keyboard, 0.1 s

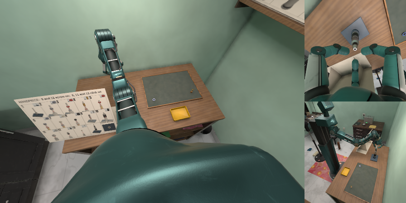R -252 466 515, 0 100 0, 64 0 -77, 32, tips 0 -24 136, 21 12 136, -21 12 136. Base. Camera 1493, 0 86 52, 100 0 0

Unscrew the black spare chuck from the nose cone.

> f8
